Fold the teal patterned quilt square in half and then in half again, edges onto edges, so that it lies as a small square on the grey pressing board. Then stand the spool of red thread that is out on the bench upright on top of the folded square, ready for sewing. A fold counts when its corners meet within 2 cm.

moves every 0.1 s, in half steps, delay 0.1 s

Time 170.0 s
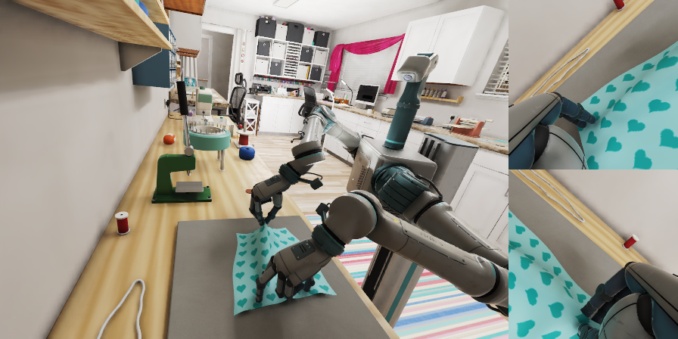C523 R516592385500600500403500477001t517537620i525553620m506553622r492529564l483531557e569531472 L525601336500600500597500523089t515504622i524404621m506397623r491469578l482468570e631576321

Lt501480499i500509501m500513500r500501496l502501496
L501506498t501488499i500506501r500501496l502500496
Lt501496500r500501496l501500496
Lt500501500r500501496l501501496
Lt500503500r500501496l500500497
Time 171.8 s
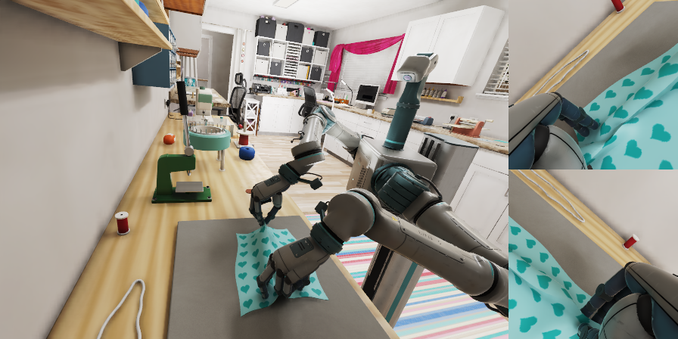C523 R516593384500600500403500477001t517537620i525553620m506553622r492529564l483531557e569531472 L525600338499600500597501522064t515492622i523413623m506413623r491469578l482467569e631576321

hold
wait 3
L500502500
L500506500t500496500i500499500m500502500r500500499
L500508500t500490499i500501500m500505499r500501496l501501498
L500508500t501485499i500504501m500508500l502501496
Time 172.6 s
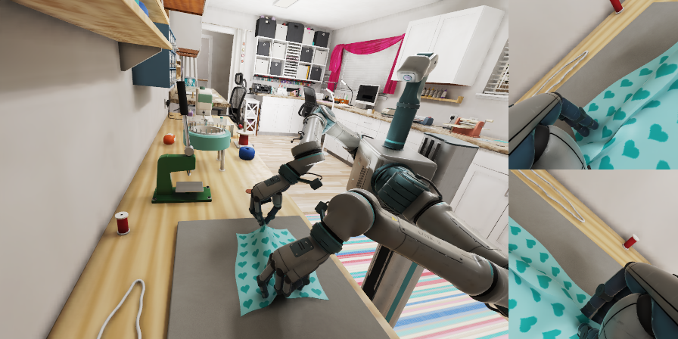C523 R516592384500600500403500477001t517537620i525553620m506553622r492529564l483531557e569531472 L525601338499600500597501522063t515491622i523413623m506413623r491469578l481467569e631576321

Lr500501496
L499508498t501494500m500504500r500501496l502500496
Lt500501501i500501500m500501500r500501496l501501496
Lt500505501i500499500r500501496l501501496
Lr500501496
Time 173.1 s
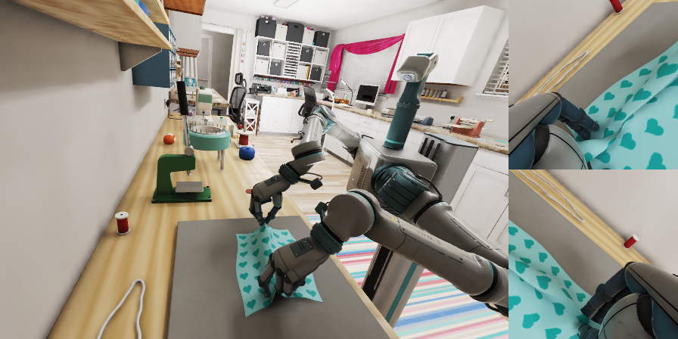C523 R516592385500600500403500477001t517537620i525553620m506553622r492529564l483531557e569531472 L525601338499600499597501522047t516479621i523416624m507419622r491470573l483468563e631576321

Lr500500497l500500501
Lr500499499l500500503
Lt500503500i500501499m500501500r500499502l500499505
L502508499t500497500i500504500m500504500r500499501l500499504
L506508500t500490498i500507500m500508499r500500497l501500500
L508508500t501487498i500509500m499510499r500501496l501500497
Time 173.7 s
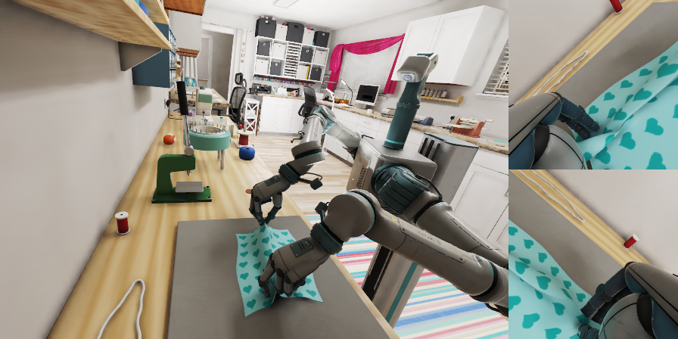C523 R516592385500600500403500477001t517537620i525553620m506553622r492529564l483531557e569531472 L525601338499600499597501522043t516478621i523419623m507421622r492470572l483469564e632577321

L508508500t501489498r500501496l501500496
L508506502t501491498i499508499m500507499r500501496l501500496
L508508502t500493498i499509499m500507499r500501496l500500497
L508508502t500494499i500510499m500508499r500500496
L498500499500500500500t498513504i501502500m500496502r500498508l499499508
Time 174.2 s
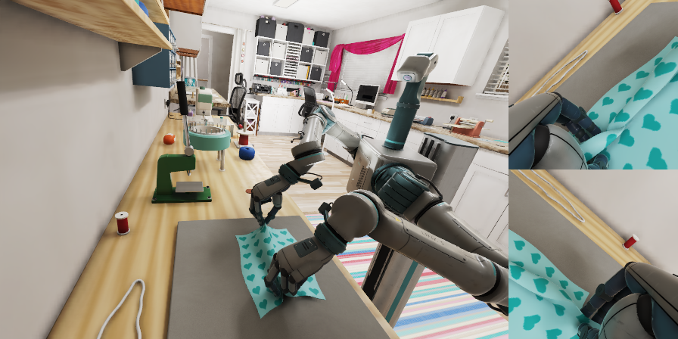C523 R516592384500600500403500477001t517537620i525553620m506553622r492529564l483531557e569531472 L527601338498600499597502522020t517464618i523426623m506432621r492471567l483469558e633577322

hold
hold
Lt500507501m500496501r499499505l500499506
Lt500506501l500499505
Lt500505501m500498500
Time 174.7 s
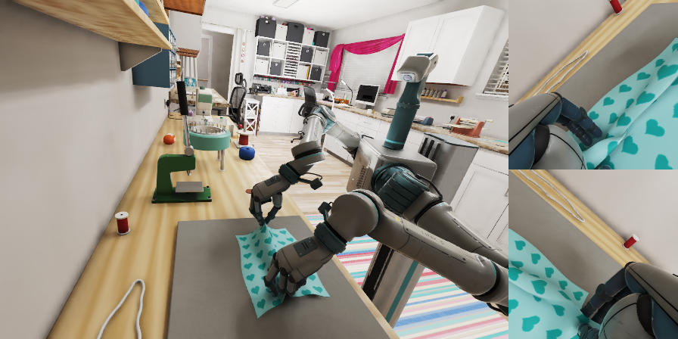C523 R516592384500600500403500477001t517537620i525553620m506553622r492529564l483531557e569531472 L527601338498600499597502522034t515477622i524427623m506427623r491469578l482468570e633577322

Lt500505501
Ll500500501
hold
Lm500501500
L500500500
L500496500
Lt501502500
Lt501499500
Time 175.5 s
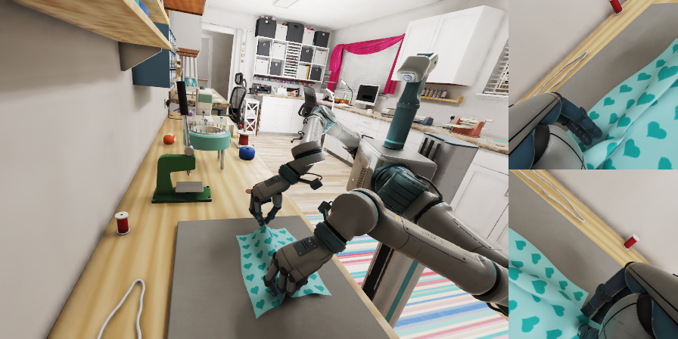C523 R516593384500600500403500477001t517537620i525553620m506553622r492529564l483531557e569531472 L527600338498600499597502522038t515480622i524427623m506427623r491469579l482468570e633577322

Lt500498500
hold
Lt500501500i500497500m500497500
L502498501t500506500i500493500m500493500
L506496500
L508496500
L508500502i500498500
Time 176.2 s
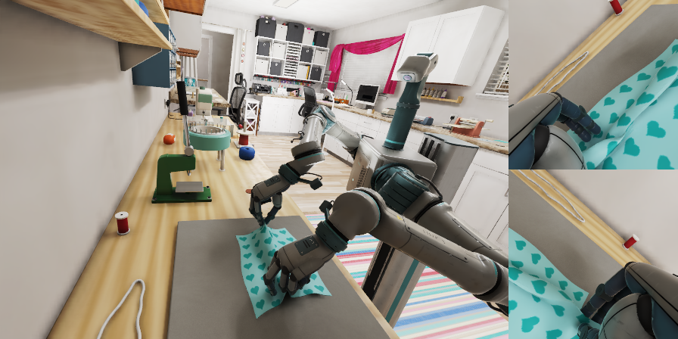C523 R516593384500600500403500477001t517537620i525553620m506553622r492529564l483531557e569531472 L528599338498600499597502522049t515484622i524421623m506420623r491469579l482468570e634577322

L506502502
hold
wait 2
L500502500
L500506500
L500508500
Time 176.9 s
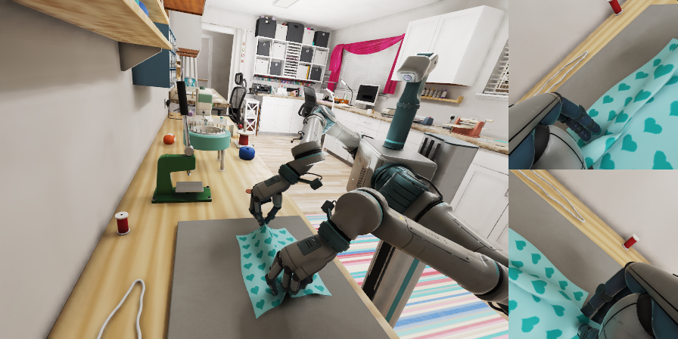C523 R516593384500600500403500477001t517537620i525553620m506553622r492529564l483531557e569531472 L528600338498600499597502522050t515485622i524420623m506420623r491469579l482468570e635577322

L500508500
L500510500
hold
hold
Lt501500500
hold
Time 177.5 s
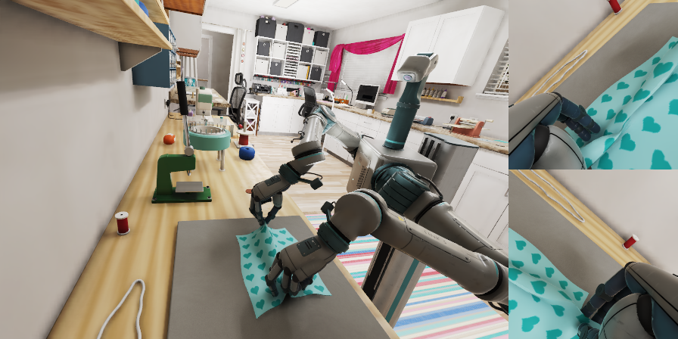C523 R516592385500600500403500477001t517537620i525553620m506553622r492529564l483531557e569531472 L528601339499600499597501522050t515485622i524420623m506420623r491469579l482468570e635577322

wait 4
L498508499501500498500
hold
L498508499501500498500
hold
L501508498m500499501
